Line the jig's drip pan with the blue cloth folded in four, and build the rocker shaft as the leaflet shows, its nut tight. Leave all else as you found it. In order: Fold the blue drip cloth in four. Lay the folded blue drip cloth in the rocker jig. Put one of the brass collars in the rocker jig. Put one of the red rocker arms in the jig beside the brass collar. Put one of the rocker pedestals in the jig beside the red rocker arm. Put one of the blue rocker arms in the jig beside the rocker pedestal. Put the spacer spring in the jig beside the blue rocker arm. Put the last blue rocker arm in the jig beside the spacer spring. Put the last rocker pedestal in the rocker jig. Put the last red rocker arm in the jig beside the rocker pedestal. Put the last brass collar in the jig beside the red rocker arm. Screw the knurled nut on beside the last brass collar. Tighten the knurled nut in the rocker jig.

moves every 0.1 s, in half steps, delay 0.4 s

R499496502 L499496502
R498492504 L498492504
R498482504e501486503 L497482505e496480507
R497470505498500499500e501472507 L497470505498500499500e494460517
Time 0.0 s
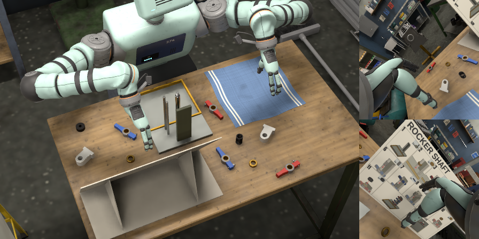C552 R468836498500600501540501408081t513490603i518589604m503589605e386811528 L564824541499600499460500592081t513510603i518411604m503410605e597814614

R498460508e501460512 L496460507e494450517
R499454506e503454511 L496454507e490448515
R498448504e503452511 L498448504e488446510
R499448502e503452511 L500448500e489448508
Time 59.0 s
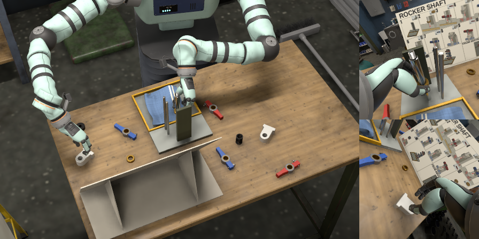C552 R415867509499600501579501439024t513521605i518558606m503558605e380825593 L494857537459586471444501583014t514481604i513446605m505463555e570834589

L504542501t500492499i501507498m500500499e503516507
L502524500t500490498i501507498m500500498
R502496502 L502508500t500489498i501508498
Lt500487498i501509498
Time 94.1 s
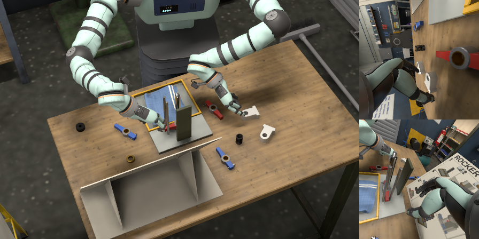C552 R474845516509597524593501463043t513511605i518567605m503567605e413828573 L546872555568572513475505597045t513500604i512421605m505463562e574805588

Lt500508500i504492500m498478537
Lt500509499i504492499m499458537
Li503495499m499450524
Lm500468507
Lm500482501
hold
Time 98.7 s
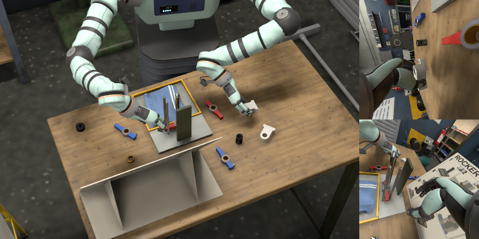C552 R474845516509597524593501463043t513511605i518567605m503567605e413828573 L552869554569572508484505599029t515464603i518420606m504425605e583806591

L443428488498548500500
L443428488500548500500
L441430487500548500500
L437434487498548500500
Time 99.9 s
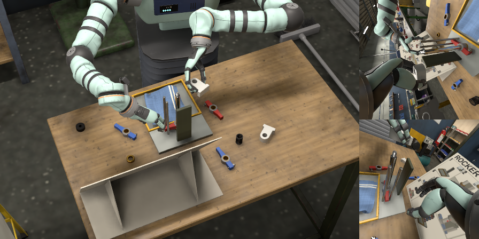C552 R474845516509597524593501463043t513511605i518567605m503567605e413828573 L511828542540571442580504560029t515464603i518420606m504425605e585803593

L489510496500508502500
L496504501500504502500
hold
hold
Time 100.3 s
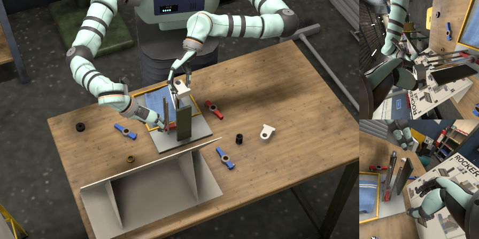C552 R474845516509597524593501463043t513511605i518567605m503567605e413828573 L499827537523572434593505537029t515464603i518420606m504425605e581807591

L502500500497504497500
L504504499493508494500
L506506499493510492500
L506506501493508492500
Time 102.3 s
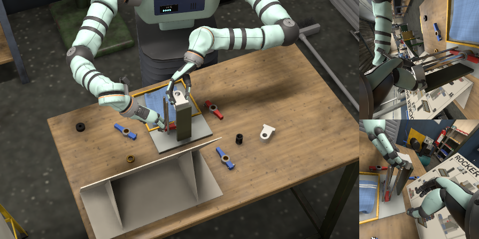C552 R474845516509597524593501463043t513511605i518567605m503567605e413828573 L499839536520562424597502526029t513464603i518420606m503424605e584818591

L500562502
L500562502
L502562502
L501558504
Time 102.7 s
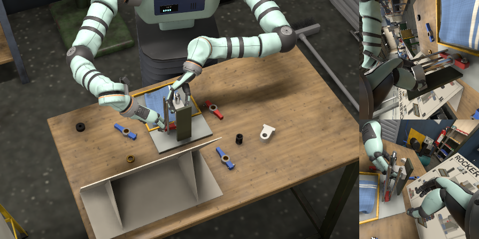C552 R474845516509597524593501463043t513511605i518567605m503567605e413828573 L498851536521561424596502528029t513464603i518420606m504425605e583826592

L501542504
L501524504
L502508502
hold
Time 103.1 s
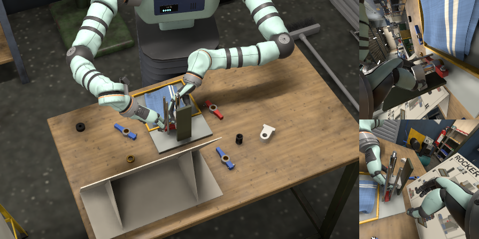C552 R474845516509597524593501463043t513511605i518567605m503567605e413828573 L498866536521561424596501527029t513464603i518420606m504425605e583836594

hold
hold
hold
Lt500506500i500501500m500501500
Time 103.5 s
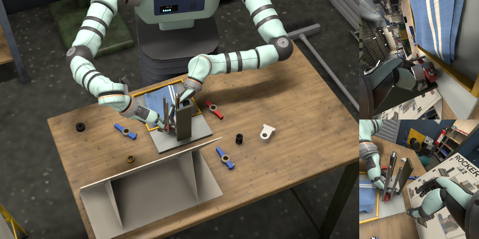C552 R474845516509597524593501463043t513511605i518567605m503567605e413828573 L499871536521561424596502527029t513464603i518420606m504424605e583840596

Lt501506500
hold
Lt501508501
Lt499509501
Lt498509501
Lt497509500
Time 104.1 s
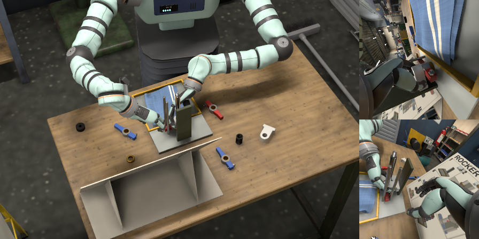C552 R474845516509597524593501463043t513511605i518567605m503567605e413828573 L499871536521561424596501527033t514468603i518421606m504424605e583840596

Lt498506500
Lt499503500
hold
hold
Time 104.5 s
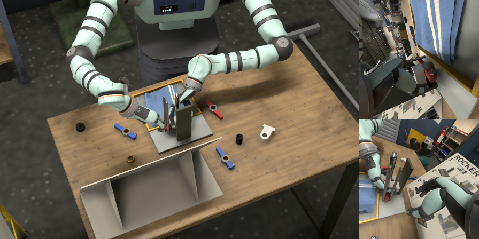C552 R474845516509597524593501463043t513511605i518567605m503567605e413828573 L499871536521561424596501527042t513477604i518421606m504424605e583840596

L501486504
L503474507
L501466515
L499462524i500501500e504476493
L496462538
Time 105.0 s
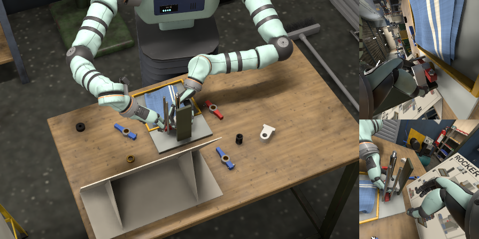C552 R474845516509597524593501463043t513511605i518567605m503567605e413828573 L499871536521561424596501527046t512481604i518421606m504424605e583840596

L496468548502500500500
L506474550510500502500
L524482542520500504500m500501500
L553488511527498508500t499500500
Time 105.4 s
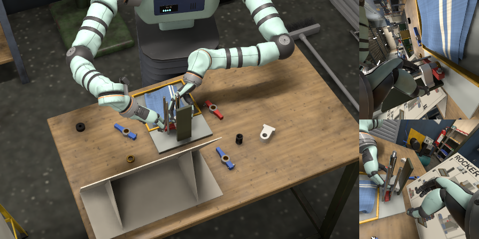C552 R474845516509597524593501463043t513511605i518567605m503567605e413828573 L498865539521561424596502527045t512481604i518421606m504425605e583836595

L576488480533496509500
L584482453533492509500
L583474436528488510500
L578474425528484512500
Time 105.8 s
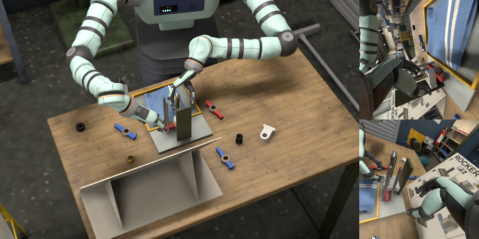C552 R474845516509597524593501463043t513511605i518567605m503567605e413828573 L500860549520567428596501527045t512481604i518422606m504425605e587833595

L573482418530480513500
L562496411532474515500
L546512408535470518500
L529530412536468522500
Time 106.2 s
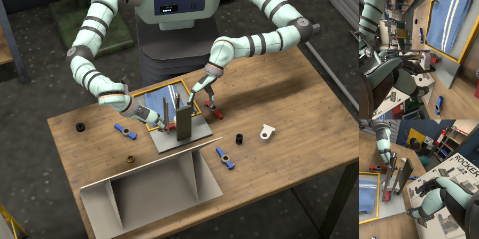C552 R474845516509597524593501463043t513511605i518567605m503567605e413828573 L517857540518583447594501533045t511481604i518422606m504425605e598823601

L515544421536468524500
L502548441532472523500
L496542460524476520500
L496526481512486511500
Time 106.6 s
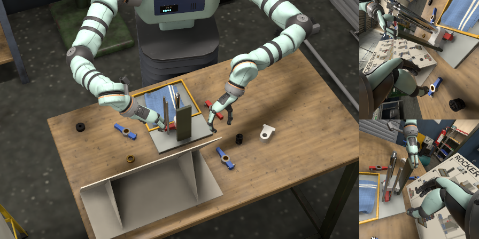C552 R474845516509597524593501463043t513511605i518567605m503567605e413828573 L531857521514595473587501550045t511481604i518422606m504425605e594819597

hold
hold
hold
L503518503t502506500i500501499m500503500
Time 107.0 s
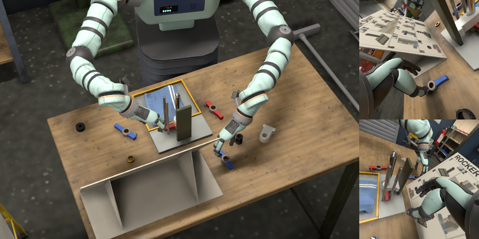C552 R474845516509597524593501463043t513511605i518567605m503567605e412828573 L532867507500600500574500567045t511481604i518422606m504425605e579824590

L506536501500498498500i500507499m500505500
L504542499i500511500m500505500
L504540501i500506500m500505500
L502532502i500506500m500505500
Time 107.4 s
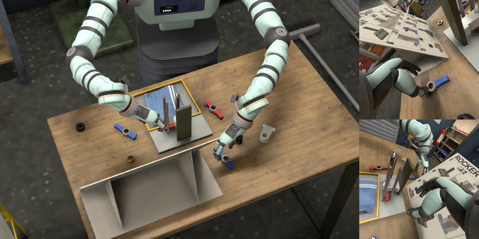C552 R474845516509597524593501463043t513511605i518567605m503567605e412828573 L532868506498600501573501569045t511481604i518422606m504425605e577825589

L499524504t500498500i500501500m500501500
L499512504t500493500i500504500m500501500
L501502504t500500501i500501500
Lt500502500i500502500m500502500
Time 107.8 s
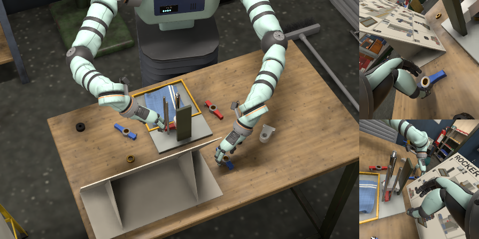C552 R474845516509597524593501463043t513511605i518567605m503567605e412828573 L533877506499600501572500569044t513487604i518431605m504430605e575829589

Lt500504500
Lt500498500i500503500m500503500
Lt500496500i500505500m500505500
hold
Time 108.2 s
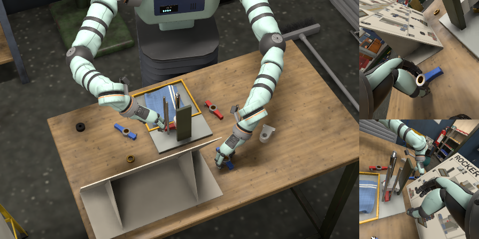C552 R474845516509597524593501463043t513511605i518567605m503567605e412828573 L533881506499600501572500569038t513483604i518433605m504432605e574831590

Lt500496500i500505500m500505500
Lt500496500i500505500m500505500
Lt500496500m500505500
Lt500496500i500505500m500505500
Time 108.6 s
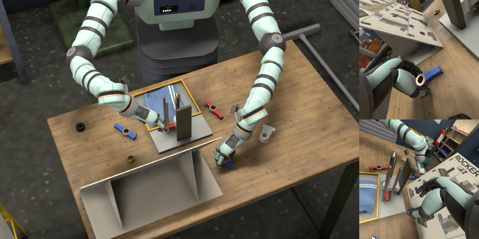C552 R474845516509597524593501463043t513511605i518567605m503567605e412828573 L533881506499600501572500569036t513484604i518435605m504435605e574831590

Lt500496500i499500500m500505500
Lt500501500m500505500
Lt500495499i500503499m500501499
Lt501490498i500507499m500501499
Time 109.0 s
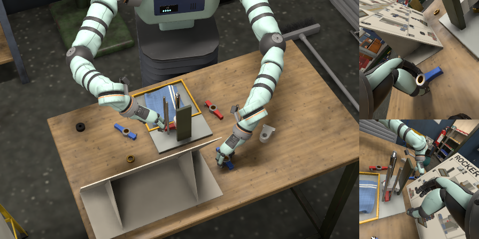C552 R474845516509597524593501463043t513511605i518567605m503567605e412828573 L533881506499600501572500569027t513480605i518440605m504441605e574831590

L501496504t501487497i500508499m500501499
L499482504t501489497i500506499
L499470504t500491497m500502499
L501466504t500492498i500507498
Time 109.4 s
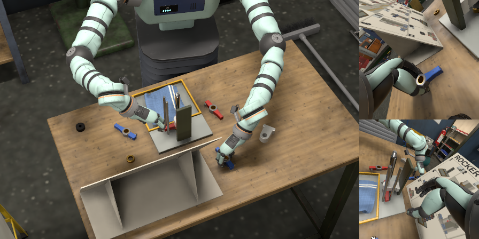C552 R474845516509597524593501463043t513511605i518567605m503567605e412828573 L533881506499600501572500569025t513480605i517441605m504445605e574831590

L501470506
L499480506t501490498i500508498m500503499
Lt501488497
Li499508498
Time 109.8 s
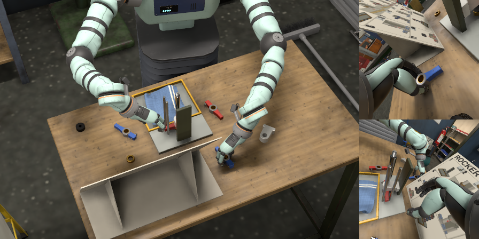C552 R474845516509597524593501463043t513511605i518567605m503567605e412828573 L533878506499600501572500569023t513478604i518441606m504444605e575830590

Lt501487497i499509498m500504499
L501496504500498500500
L501496504500488500500
L500496502500474500500
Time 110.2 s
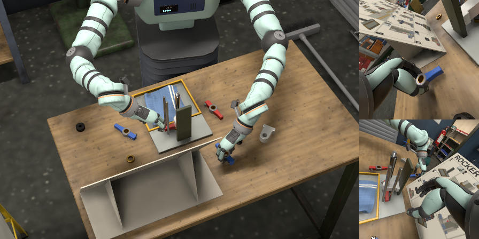C552 R474845516509597524593501463043t513511605i518567605m503567605e412828573 L533875506499600501572500569022t513478604i518442605m503444605e576828589

L500494502500462502500
L499494504500456502500
L499496504500454500500e506478499
L499498504500454500500
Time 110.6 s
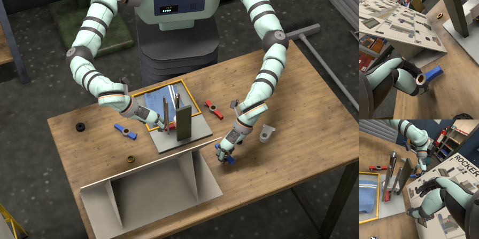C552 R474845516509597524593501463043t513511605i518567605m503567605e412828573 L533875506499600501569500572022t513478604i518442605m503444605e577828590

L499498504500452500500
L499498504500452500500
L499500504498458502500
L499504504500466502500
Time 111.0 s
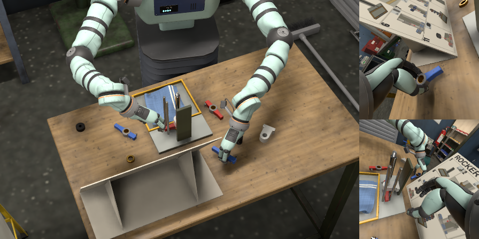C552 R474845516509597524593501463043t513511605i518567605m503567605e412828573 L533875505499600501543500590022t513478604i518442605m503444605e580825590

L501512504500476500500
L501518506500486500500
L499516506500494500500
L499510504
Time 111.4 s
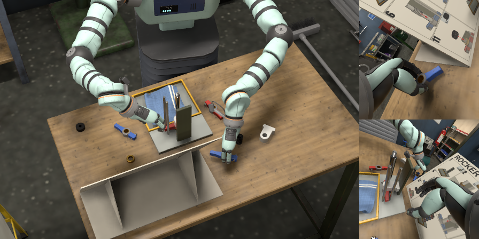C552 R474845516509597524593501463043t513511605i518567605m503567605e412828573 L533876505498600500510501600022t513478604i518442605m503444605e579822590

L500504502
hold
hold
Lt501490497i500508498m500503499
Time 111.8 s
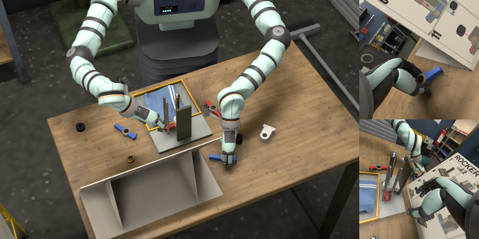C552 R474845516509597524593501463043t513511605i518567605m503567605e412828573 L533879506498600500497500600022t513478604i518442605m503444605e577823589

Lt500497500i500503500m500501500
Lt500501500i500499500m500499500
Lt500501500i500498500m500498500
Lt500501500i500498500m500498500
Lt500502500i500498500m500497500
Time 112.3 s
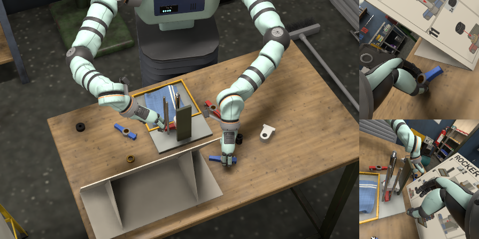C552 R474845516509597524593501463043t513511605i518567605m503567605e412828573 L532880505498600500497500600022t513478604i518442605m503444605e577824589

Lt500506500i500495500m500494500
Lt500507500i500494500m500493500
L499498504i500496500m500494500
hold
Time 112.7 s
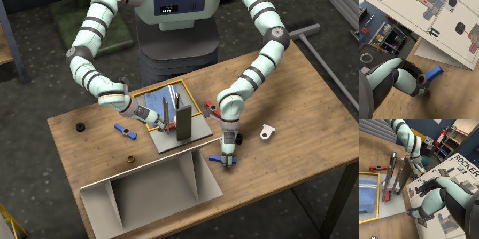C552 R474845516509597524593501463043t513511605i518567605m503567605e412828573 L532880506498600500497500600026t512480605i518440606m503443605e577824589

hold
hold
L502494502
L503482505
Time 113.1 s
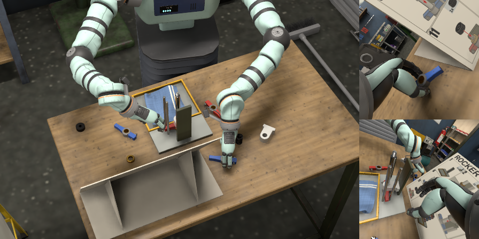C552 R474845516509597524593501463043t513511605i518567605m503567605e412828573 L532880506498600500497500600038t512486605i518434606m503436605e577824589

L503468505
L507456504501502506500
L512450501501504515500
L518458500500508529500
L527474500501510543500
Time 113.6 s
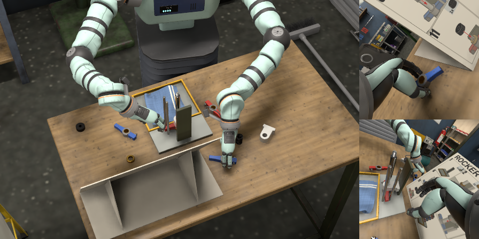C552 R474845516509597524593501463043t513511605i518567605m503567605e412828573 L532879506498600500497500600040t512487605i518434606m503434605e577823589

L531490499502512549500
L529498498502514549500
L521502498501510541500
L512502501500506527500
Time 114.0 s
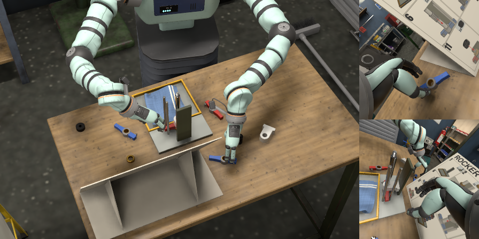C552 R474845516509597524593501463043t513511605i518567605m503567605e412828573 L534870505486599500501500600040t512487605i518434606m503434605e583821591

L504500501501502515500
hold
L499496504500500500500
hold
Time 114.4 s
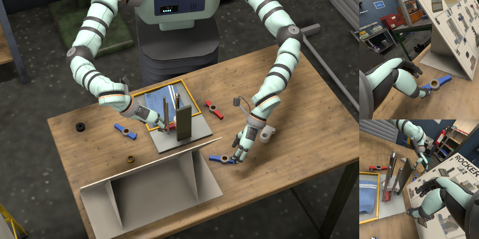C552 R474845516509597524593501463043t513511605i518567605m503567605e412828573 L539869505454589505510500600040t512487605i518434606m503434605e589829595

hold
hold
Lt500501500i499499500
Lt500506501i498493501m500508497
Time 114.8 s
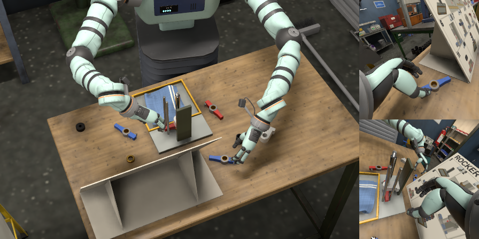C552 R474845516509597524593501463043t513511605i518567605m503567605e412828573 L539869504448585506511500599040t512487605i518434606m503434605e589831596

Lt500514501i497485501m501522483
Lt500520499i496481499m502527467
Lt501518498i497484497m502520463
Li498491497
Lm500501489
Lm500500496
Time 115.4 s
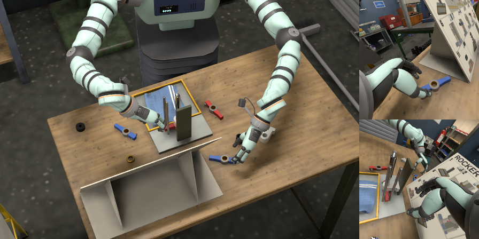C552 R474845516509597524593501463043t513511605i518567605m503567605e412828573 L539869504449586506511500599045t512493606i516427607m503443601e589831596

hold
hold
hold
hold
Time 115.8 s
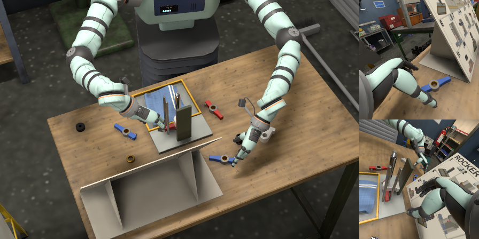C552 R474845516509597524593501463043t513511605i518567605m503567605e412828573 L539869504449586506511500599059t513510603i513413605m505463564e589831596

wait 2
L499500504t500497501i500501500
L492510507500496500500t500490501i500506500
L484520509498494500500t499484501i499511500
L478528508498494500500i499510500
L478530506500494500500t500490500i500510500e487508495
L481528504500496500500t500497500i500502500
L485522505t500495500i500506500m500500499
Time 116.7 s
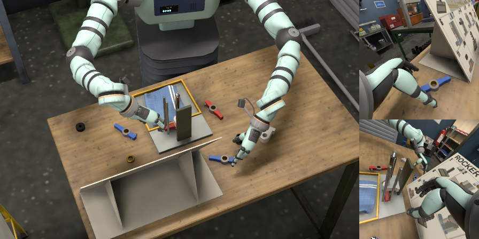C552 R474845516509597524593501463043t513511605i518567605m503567605e412828573 L539871505449586505510500600055t513508604i513416606m505463563e589831596

L489516506t500498500i500501500
L493508505t500497500i500504500
L497502503t500497500i500504500
Lt500496500
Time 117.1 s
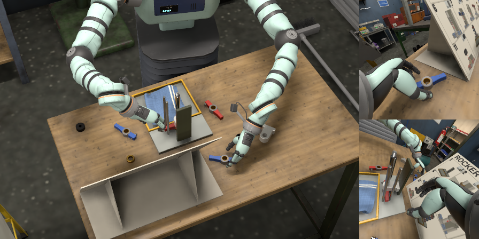C552 R474845516509597524593501463043t513511605i518567605m503567605e412828573 L534878505449586502506501600035t513493605i513428606m505463563e588833596

Lt500495500i500505500
Lt500499500i500501500
Lt500498500i500504500
hold
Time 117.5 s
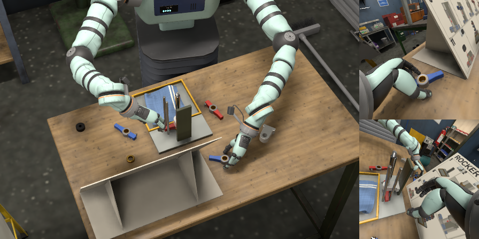C552 R474845516509597524593501463043t513511605i518567605m503567605e412828573 L533881505449586502506501600030t513490605i513432606m505463562e587835596

Lt500496500i500506500
Lt500495500i500506500
Lt500495500i500506500
Lt500495500i500506500
Lt500495500i500501500
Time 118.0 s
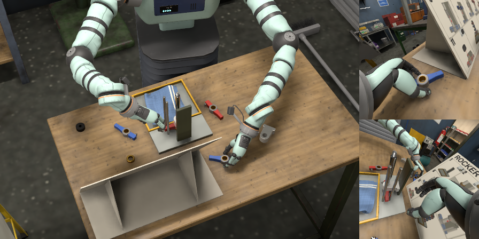C552 R474845516509597524593501463043t513511605i518567605m503567605e412828573 L533881505449586502506501600024t513487605i513437606m505463562e587835596

Lt500499499i500503499
Lt500494499i501508498
Lt501490497i502513496m500500497
Lt501486497i502515496
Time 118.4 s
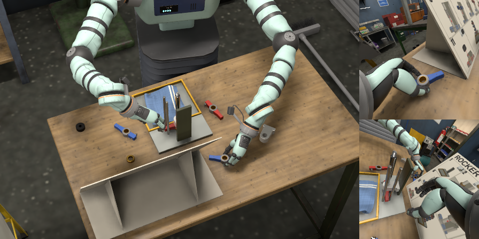C552 R474845516509597524593501463043t513511605i518567605m503567605e412828573 L533881505449586502506501600016t513482605i513443606m505463562e587835596

L499496504
Lt501486497m500500497
hold
Lm500500497
hold
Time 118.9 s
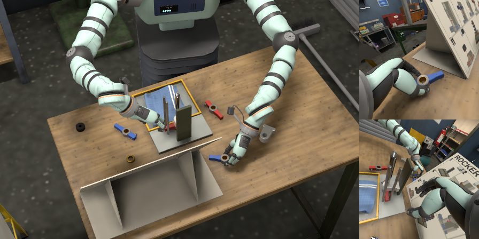C552 R474845516509597524593501463043t513511605i518567605m503567605e412828573 L533881505449586502506500600014t513481604i513445605m505463560e587835596

Lm500500498
L499494504
L499484504m500500498
L500472502
L499468504
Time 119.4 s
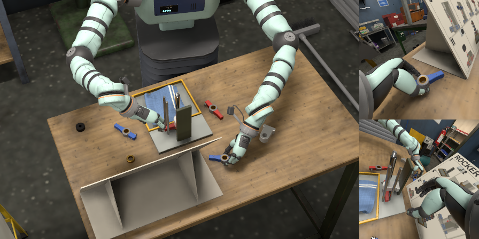C552 R474845516509597524593501463043t513511605i518567605m503567605e412828573 L533881505449586502506501600014t513481604i513445605m505463556e587835596

L501472506m500499498
L501482506
hold
hold
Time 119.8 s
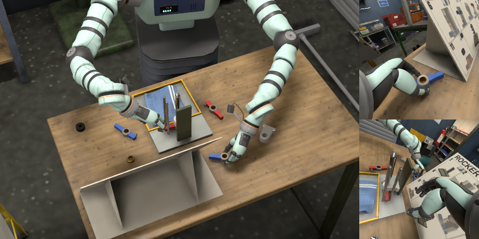C552 R474845516509597524593501463043t513511605i518567605m503567605e412828573 L532877505449586502506501600014t513481604i512445605m505463554e587833595

hold
L497468516500492508500
L492438527501486516500
L488416536499480516500
L481402539499474514500
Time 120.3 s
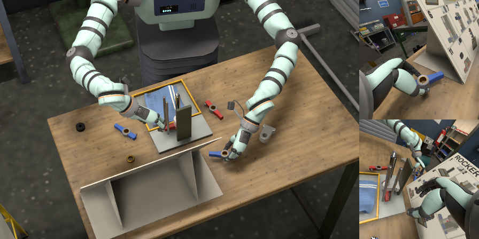C552 R474845516509597524593501463043t513511605i518567605m503567605e412828573 L533875506449586502506501600015t513481604i512445605m505462552e588832596

L471396539500470510500
L461394539501470504500
L448398540502470498500
L436408541503470495500
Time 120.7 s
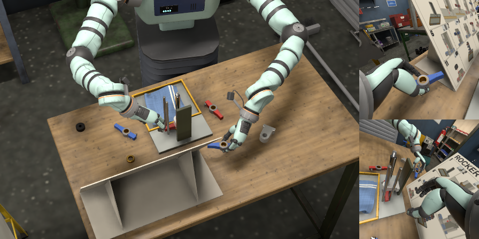C552 R474845516509597524593501463043t513511605i518567605m503567605e412828573 L531864510441581497495501600015t513481604i512445605m505462552e595826599

L426422548504474493500
L423436553504478493500
L418450558504484491500
L416464558504488491500
